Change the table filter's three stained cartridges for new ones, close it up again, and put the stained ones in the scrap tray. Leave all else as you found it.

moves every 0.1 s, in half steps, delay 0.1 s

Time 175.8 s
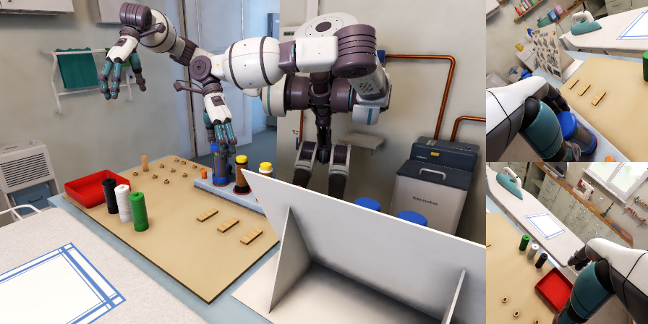C523 R406540501500600500462500408119t521487652i530630654m506630654e431517634 L481582472500600500457500590064t521484653i530400655m506400655e577514465

L502500501499582502500e573494466
L502502501501590503500e585510458
L501498498502592501500e591520454
L501498498502592501500e591528454
L500500500501592503500e589540455
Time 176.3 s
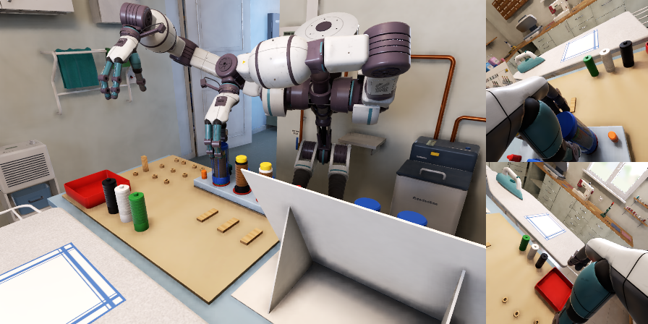C523 R406540501500600500462500408119t521487652i530630654m506630654e431517635 L481582472501600500531500595064t521484653i530400655m506400655e596514456

L500500500503592503500e583552457
L501500498503590503500e575558462
L502500496503584503500e561544474
L502502496504578502500e543542479
L500498500504574502500e526552480
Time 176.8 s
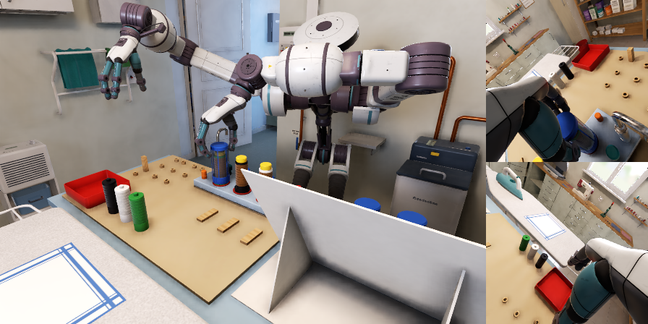C523 R406540501500600500462500408119t521487652i530630654m506630654e431517635 L481582472501600499592500540064t521484653i530400655m506400655e615524447

L500498500504574502500e512564481
L501502498502574501500e494572484
L500502496502574501500e479572489
L499502497503578499500e461570494
L498502499503574499500e450562501
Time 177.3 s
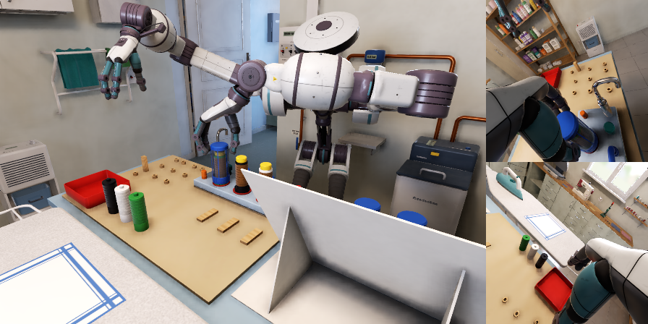C523 R406540501500600500462500408119t521487652i530630654m506630654e431517635 L481582472500600499596500471064t521484653i530400655m506400655e616540442

L497502501503556499500e453542504
L499500502503536499500e465522505
hold
L500498500501504498500
hold
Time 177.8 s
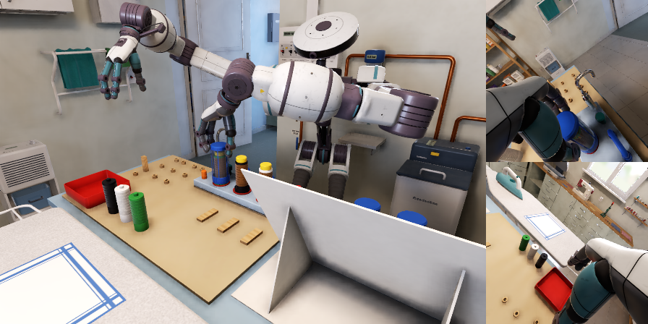C523 R406540501500600500462500408119t521487652i530630654m506630654e431517635 L481582472499600500574501432064t521484653i530400655m506400655e607550443

Lt500497500i500503500m500503500
Lt500495500i500505500m500505500
Lt500495500i500505500m500505500
Lt500496500i500505500m500505500
Lt500496500i500505500m500505500
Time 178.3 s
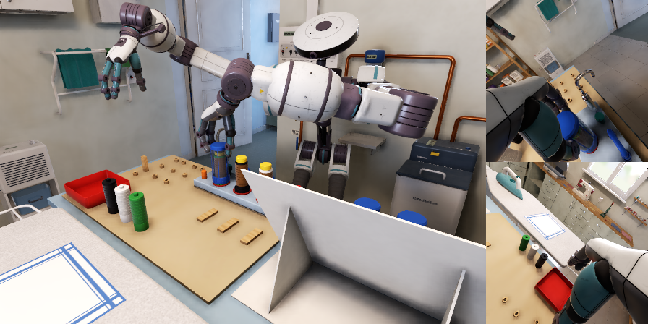C523 R406540501500600500462500408119t521487652i530630654m506630654e431517635 L481582472500600500573500432055t522480653i530405655m506405655e607550443

Li500501500m500506500
L500500500500498500500t500501500m500506500
L501500498500492500500t500499500i500502500m500501500
L501500498500482500500t501488499i499509499m500503499
L501500498500472500500t502477496i499515497m500506497
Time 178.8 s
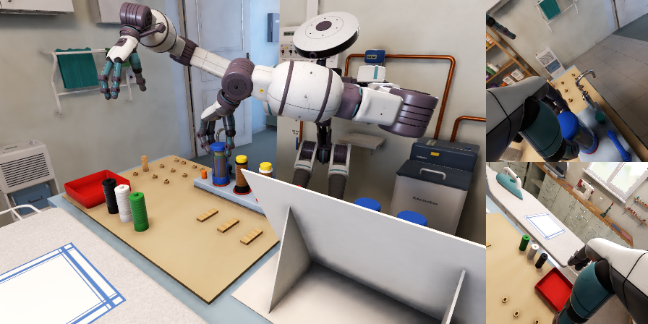C523 R406540501500600500462500408119t521487652i530630654m506630654e431517635 L481582472500600500575500434051t521480653i530406655m506410655e607550443

L503500499500466500500t502471494i499519496m500509497
L500498500499456502500e536462498
L500498500499448502500t502472493i500521495m501511497e537450500
L500500500499442502500m501510497e531444504
L500500500499440502500e525438508
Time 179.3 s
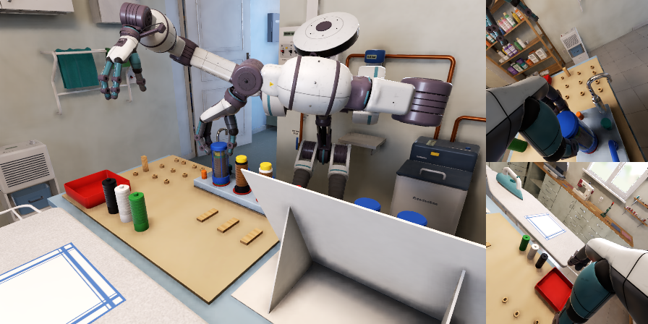C523 R406540501500600500462500408119t521487652i530630654m506630654e431517634 L481582472500600500594500465047t521476653i530408655m505411654e615542442

L500500500500438500500
L500498500500438500500
L500498500499438502500
L499498502497438501500e485442520
L499498502498438499500e475442524
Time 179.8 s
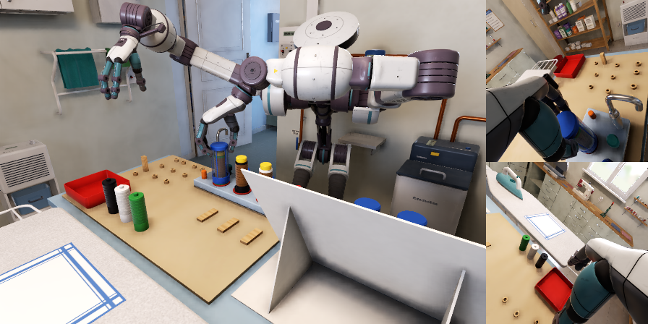C523 R406540501500600500462500408119t521487652i530630654m506630654e431517635 L481582472500600501597500523047t521477653i531408654m506411654e618526445

L499500502498438499500e466450525
L499500502498438499500t504471494i498519496e459456526
L497500501500438500500e452458527
L498500499500438500500e446476525
L498500499498438499500e439504516
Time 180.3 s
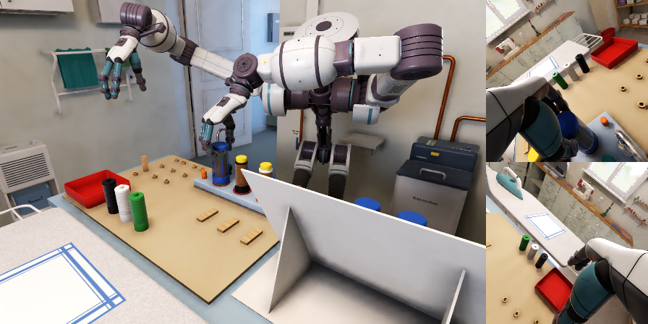C523 R406540501500600500462500408119t521487652i530630654m506630654e431517634 L481582472499600501568500573047t521477653i530409655m506412654e609513452

L497500501499438497500e437508517
L496500500499438497500e435492525
L497502501499438497500e435486531
L498502499499438497500e437488532
L498502499499438497500e437494532
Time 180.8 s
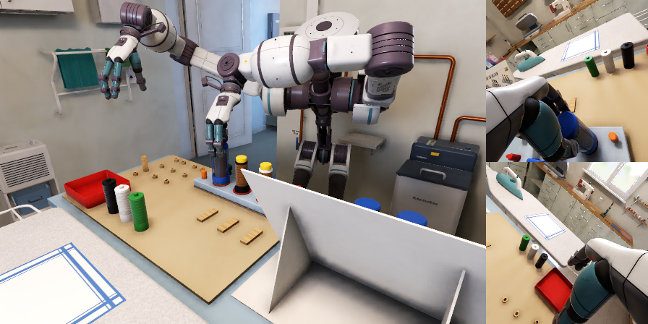C523 R406540501500600500462500408119t521487652i530630654m506630654e431517634 L481582472499600501516499599047t520478653i530409655m506412654e593512457

L496502500499440497500e437498530
L496500500499442497500e443502528
L497500501499448497500e451506525
L497500501501456498500t506470493i500518496m501509498e461508520
L498500499501464498500
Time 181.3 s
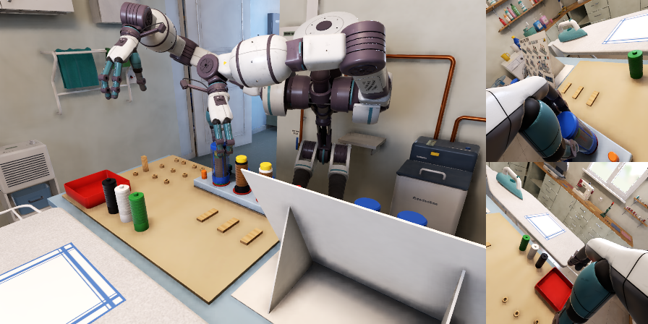C523 R406540501500600500462500408119t521487652i530630654m506630654e431517634 L481582472499600500462500593047t520478653i530409655m505412654e579512464

L497500501501472498500
L498500499501482498500
L496500498501492498500
hold
hold
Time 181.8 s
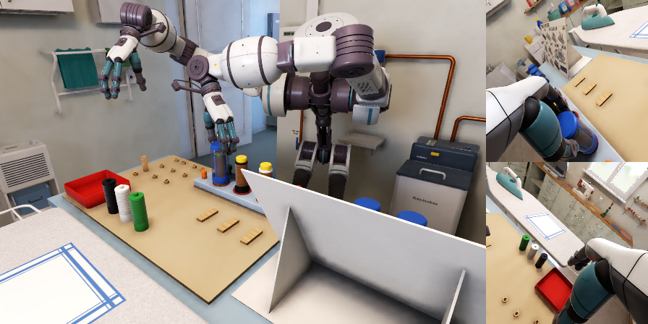C523 R406540502500600500462500408119t521487652i530630654m506630654e431517634 L481582472500600499443500582047t520477653i530409655m506412655e574514467

L498500499t505480497i499512498m500506499
Lt501495500i500503500m500501500
Lt500501500i500499500m500499500
hold
Li500499500m500499500
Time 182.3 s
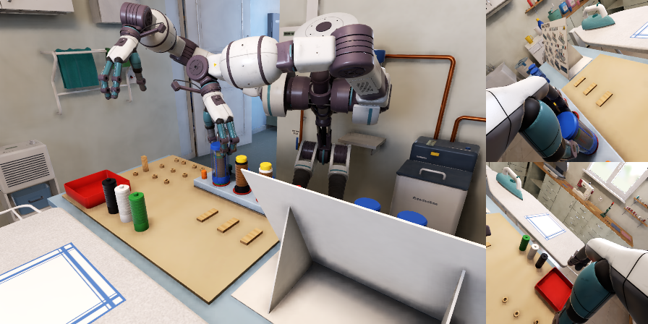C523 R406540501500600500462500408119t521487652i530630654m506630654e431517634 L481582472500600499442500582050t519480653i530408655m505410655e574514467

Lt501500500i500499500m500499500
Lt501503500i500496500m500496500
Lt501506500i500493500m501490500
Lt501506500
Lt501502500
hold
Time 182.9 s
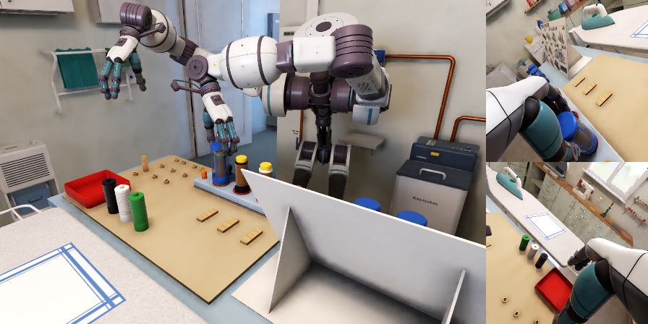C523 R406540501500600500462500408119t521487652i530630654m506630654e431517634 L481582472500600500443500582063t520485653i530401655m506401655e574514467

hold
L500500500500504500500t501499500
L500500500500516500500
L500500500500530500500
L500500500500548500500e535488484
L500500500500562500500e551486476
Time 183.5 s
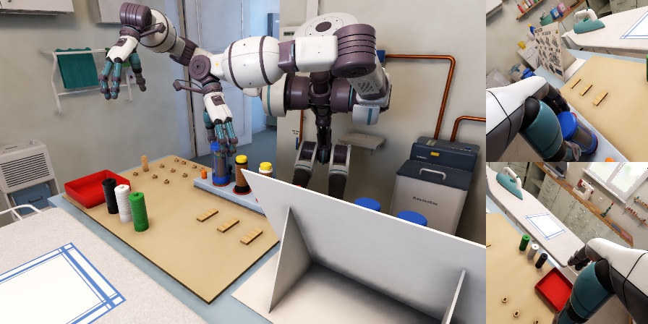C523 R406540501500600500462500408119t521487652i530630654m506630654e431517634 L481582472500600500453500588064t521484653i530400655m506400655e576513466

L500500500501576503500e566492467
L500500500501588503500e582504459
L503500499501592503500e589514455
L503500499501592503500e591526454
L500500500501592503500e591536454
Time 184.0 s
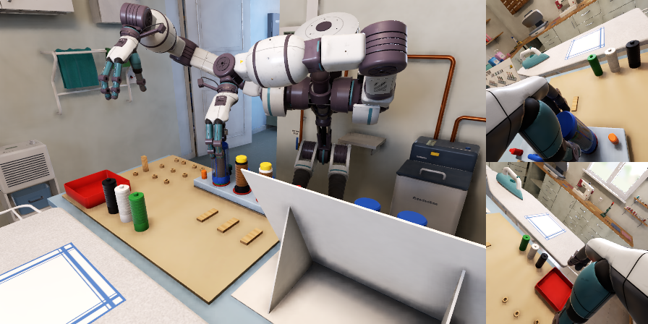C523 R406540501500600500462500408119t521487652i530630654m506630654e431517635 L481582472501600500524500597064t521484653i530400655m506400655e594513457

L502504501502592501500e584550455
L501500498504590502500e577554461
L501502498504586502500e565552469
L502502496503580503500e551544476
L499498497503576503500e535546480
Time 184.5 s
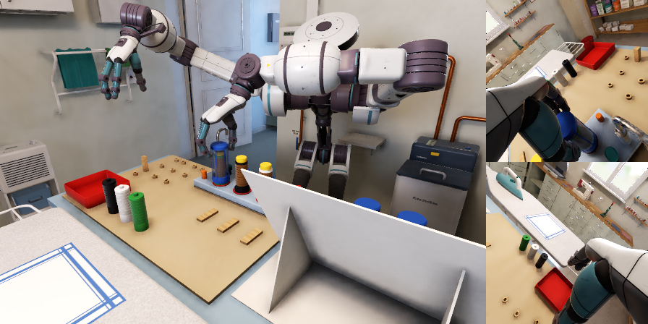C523 R406540501500600500462500408119t521487652i530630654m506630654e431517634 L481582472502600499589499545064t521484653i530400655m506400655e614524447

L499498497504574502500e517558481
L501502498504574502500
L499502497504574502500
L499504497503576499500
L498502499503578499500
